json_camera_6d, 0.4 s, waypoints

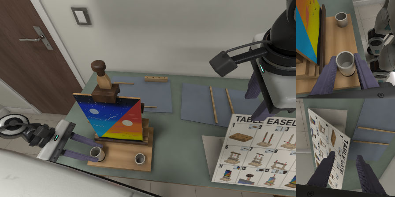R 264 18 300, 42 45 79, 11 -89 45, 49. L -200 211 472, 70 51 50, -9 76 -64, 39. Base. Head 15 50. Camera 1365, 0 -64 -76
{"right": {"position": [0.264, 0.018, 0.300], "rotation": [-0.903, 0.103, 0.417, 0.106, -0.888, 0.448], "gripper": 0.049}, "left": {"position": [-0.200, 0.211, 0.472], "rotation": [0.708, -0.405, -0.578, -0.092, 0.759, -0.644], "gripper": 0.039}, "base": [0.000, 0.000, 0.000], "head": [0.262, 0.871]}

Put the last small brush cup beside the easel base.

{"right": {"position": [0.264, 0.018, 0.300], "rotation": [-0.903, 0.102, 0.417, 0.106, -0.888, 0.448], "gripper": 0.049}, "left": {"position": [-0.200, 0.218, 0.480], "rotation": [0.709, -0.405, -0.578, -0.092, 0.759, -0.644], "gripper": 0.000}, "base": [0.000, 0.000, 0.000], "head": [0.262, 0.871]}
